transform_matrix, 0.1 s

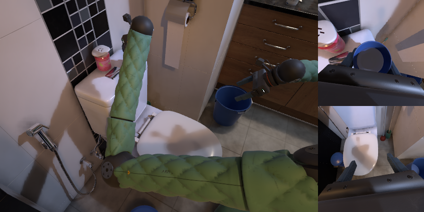R 543 67 787, 38 55 -74, 82 -57 0, 90. L 858 480 874, 63 10 -77, 15 -99 0, 72. Camera 58 603 1409, 61 -20 -77, -28 -96 3
right matrix: 0.429 0.818 0.382 0.543 0.609 -0.575 0.547 0.067 0.667 -0.002 -0.745 0.787; gripper: 0.090
left matrix: 0.761 0.149 0.631 0.858 0.114 -0.989 0.096 0.480 0.638 -0.001 -0.770 0.874; gripper: 0.072

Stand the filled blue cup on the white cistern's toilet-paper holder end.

right matrix: 0.429 0.818 0.382 0.542 0.609 -0.575 0.547 0.067 0.667 -0.002 -0.745 0.788
left matrix: 0.750 0.201 0.631 0.887 0.153 -0.980 0.130 0.494 0.644 -0.001 -0.765 0.869; gripper: 0.067
